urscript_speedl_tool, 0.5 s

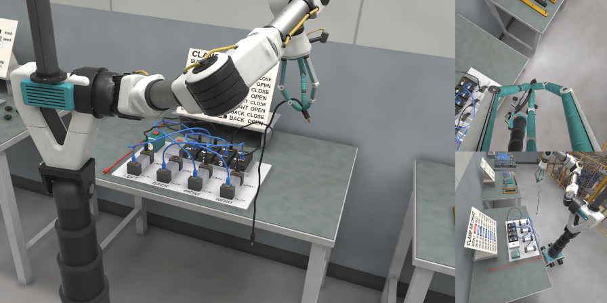R 229 472 1130, 26 97 1, -30 9 -95, 3, tips 0 -7 200, 5 3 199, -9 6 200. Base. Camera 1803, 2 48 87, 100 -5 0

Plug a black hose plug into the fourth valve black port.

speedl(in_tool([0.000, 0.000, 0.000, 0.00, 0.00, 0.00]), a=5)
rq_move(254)
set_thumb([0.000, 0.000, 0.000])
set_index([0.000, 0.000, 0.000])
set_middle([0.000, 0.000, 0.000])
set_base([0.000, 0.000, 0.000])
